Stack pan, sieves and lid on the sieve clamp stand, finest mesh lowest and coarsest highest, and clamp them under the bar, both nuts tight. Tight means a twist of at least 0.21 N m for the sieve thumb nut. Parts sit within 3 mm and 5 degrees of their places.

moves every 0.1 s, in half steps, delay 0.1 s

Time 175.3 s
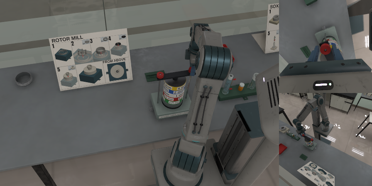C551 R564744478500600500502500400040e557649398

R498500501500392500500
R502500499500392500500
R500500500500394500500
R500500500500402500500
R500500500500438500500
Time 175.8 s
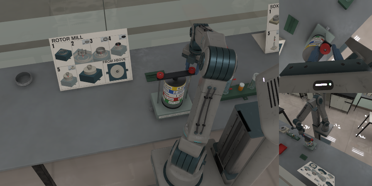C551 R564744478500600500585500448040e561649398

R500500500500478500500
hold
hold
R500500500500544500478
R500500500500588500500
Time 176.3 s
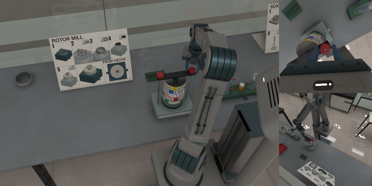C551 R564744478500600500596500473040e561649398

R500500500500606500500e494498500
R502500499500608500500
R502500499500608500500
R502500499502606499500
R502500499502606499500
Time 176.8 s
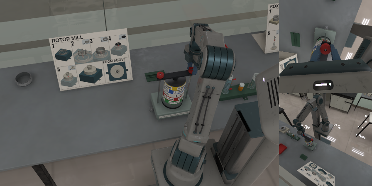C551 R564745478500600500537500407030e559649398

R500500500500608500500
R500500500500608500500
R500500500502606499500
R500500500502606499500e497500499
R500500500502606499500
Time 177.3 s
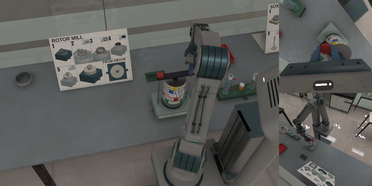C551 R564745478500600500434500425030e555649399

R502500499502606499500
R502500499502608499500
R502500499502608499500
R502500499502606499500
R502500499500606500500
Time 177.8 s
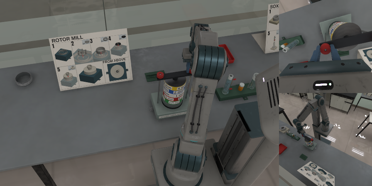C551 R564745478500600500400500506030e553649399

R502500499500606500500
R502500499500606500500
R502500499500608500500e496500501
R502500499500608500500
R502500499500606500500
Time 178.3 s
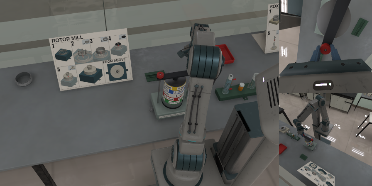C551 R564745478500600500451500587030e551649399

R502500499500606500500
R502500499500608500500
R502500499500608500500
R502500499500608500500
R502500499500608500500e496500501
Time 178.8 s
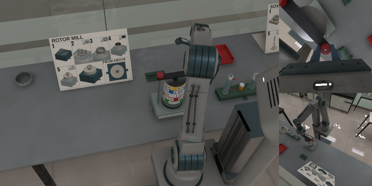C551 R564745478500600500546500589030e548649400

R502500499500602500500
R502500499500578500500
R502500499500552500500
R502500499500540500500
R502500499500536500500
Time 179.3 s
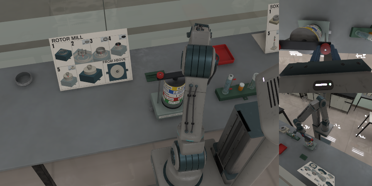C551 R564745478500600500595500530030e546649400

R500500500500536500500
R500500500500534500500
R500500500500522500500
R500500500500494500500
hold
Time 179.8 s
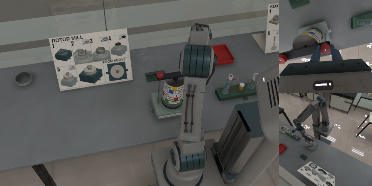C551 R564745478500600500600500502030e545649400

hold
hold
hold
R500500500500500500522
hold
hold
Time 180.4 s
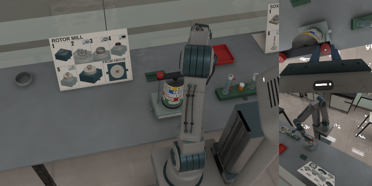C551 R564745478500600500600500507048e545649400

hold
R500496500
R500480500
R496468499500494500500
R486468496500476500500
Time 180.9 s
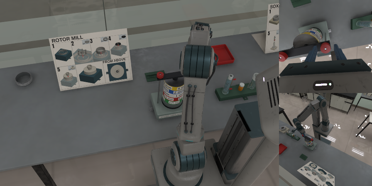C551 R563741478500600500600500509052e545648399

R475476493500458500500
R464488493500442500500
R455496491500432500500
R453500492500428500500
R455500491500428500500
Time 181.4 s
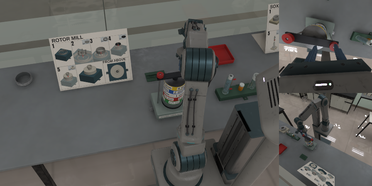C551 R554738476500600500581500559052e544647394

R455500491500430500500
R455500489500430500500
R455500489500428500500
R455500491500428500500
R455500491500428500500
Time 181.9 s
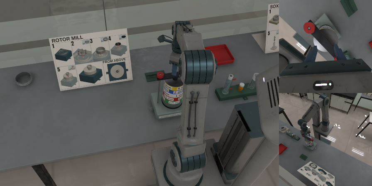C551 R543738474500600500533500595052e544646392

R455500491500428500500
R453500492500428500500
R455500491500430500500
R460500492500434500500
R467506494500442500500e503500501
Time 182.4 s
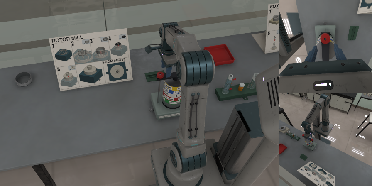C551 R531738471500600500467500594052e542646390

R475518495500460500500
R485526499500478500500
R491528497
R497524499500498500466
R502514499
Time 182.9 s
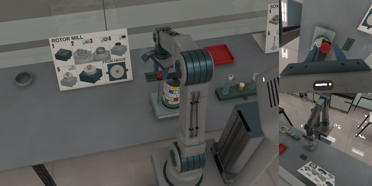C551 R526744470500600501443500582031e542647392

hold
hold
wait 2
R501504502500528500500
R501504502500556500500
R503504501500568500500
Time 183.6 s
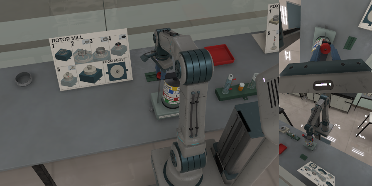C551 R526744470500600501454500589030e541647392

R503504503500568500500
R503504503500552500500
R503504503500534500500
R503504503500526500500
R503504503500526500500
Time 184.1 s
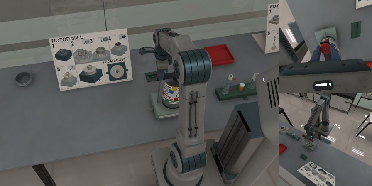C551 R526744470500600500497500600030e540647392

R503504503501526502500
R503504503501526502500
R503504503500524500500
R503504503500524500500
R503504503500526500500
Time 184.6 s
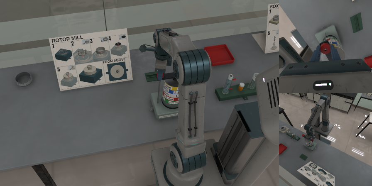C551 R526744470500600500520500598030e540647392

R503504503500526500500
R503504503500526500500
R503504503500524500500
R503504503500524500500
R503504503500526500500
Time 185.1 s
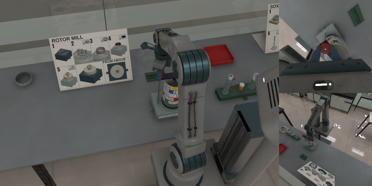C551 R526744470500600500540500592030e540647392

R503504503500526500500
R503504503500526500500
R503504503500526500500
R503504503500524500500
R503504503500524500500
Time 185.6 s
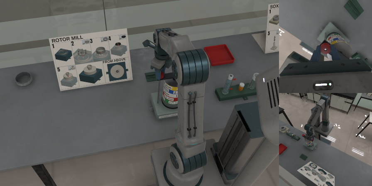C551 R526744470500600500557500582030e539647392

R503504503500526500500
R503504503500526500500
R503504503500526500500
R503504503500526500500
R503504503500528500500
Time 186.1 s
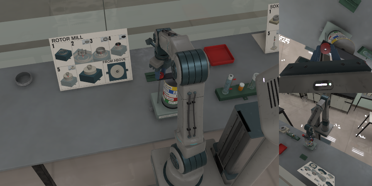C551 R526744470500600500572500569030e539647392

R503504503500544500500
R503504503502556499500e504500501
R503504503502540499500
hold
R503504503502506499500
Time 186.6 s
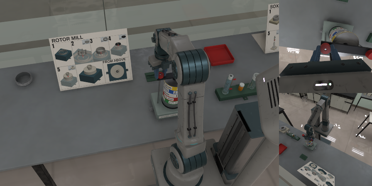C551 R526744470500600500590500543030e539647392

hold
hold
R501500502500500500500
hold
hold
hold
R500500500500500500500
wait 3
R500500500500500500514
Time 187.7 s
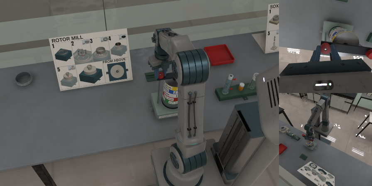C551 R526744470500600500591500543030e539647392

R500500500500500500510
hold
hold
hold
R501502502500478500500
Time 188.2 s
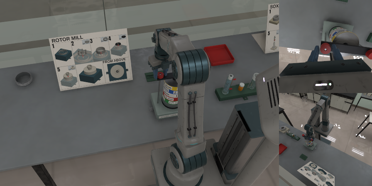C551 R526744470500600500590500543040e539647392

R503504503500436500500
R503504503500408500500
R500500500500398500500
R500500500500398500500
R500500500500398500500
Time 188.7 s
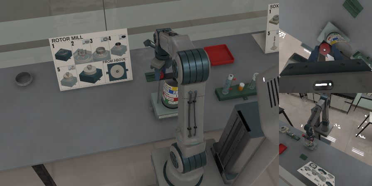C551 R526745471500600500551500586040e540647392

R500500500500398500500
R499500498500398500500
R499500498500398500500
R500500500500398500500
R500500500500396500500e511500503
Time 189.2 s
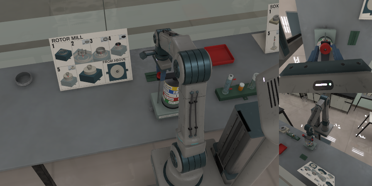C551 R526745470500600500450500587040e541647392

R500500500500396500500
R502500499500398500500
R500500500500398500500
R500500500500424500500
R500500500500466500500
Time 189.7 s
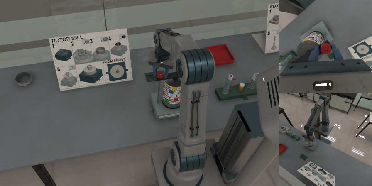C551 R526745470500600500402500518040e543647392

hold
hold
R500500500500506500478
R500500500500530500500
R502500499499558498500
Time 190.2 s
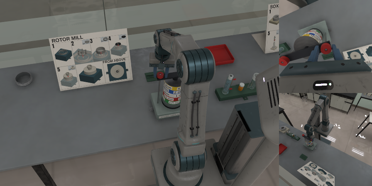C551 R526745470499600501400499504031e543647393

R502500499500570500500
R502500499500570500500
R500500500500492500500
hold
hold
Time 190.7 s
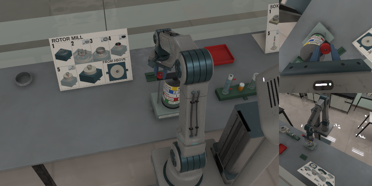C551 R526745470500600501409499540030e542647392

hold
hold
R500500500500498500522
hold
hold
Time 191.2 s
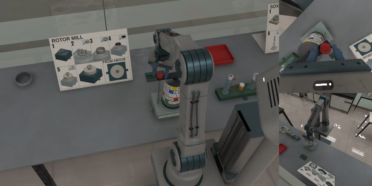C551 R526745470500600501406499533052e542647392

hold
R500498500500500500503
R500482500
R501460497500500500507
R501442491
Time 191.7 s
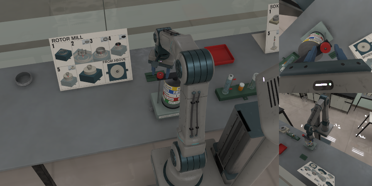C551 R526742470500600500406499533062e542647392

R503430484500500500506
R507430468
R511438455
R509454455
R505470469
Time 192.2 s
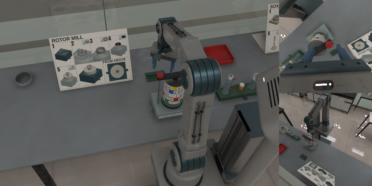C551 R528725463499600501406499533068e545644380

R502486487
R503496497500500500505
hold
R500502500500500500497
hold
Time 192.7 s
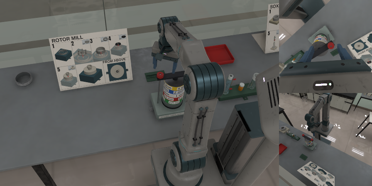C551 R528722460499600501406499533072e546643375

hold
hold
hold
hold
hold
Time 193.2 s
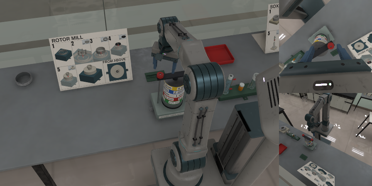C551 R528722460500600501406499533070e546643375

hold
hold
hold
hold
hold
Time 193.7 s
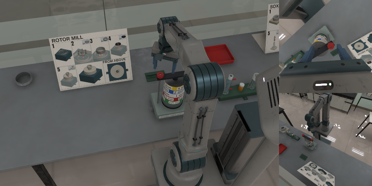C551 R528722460500600501406499533070e546643375

done
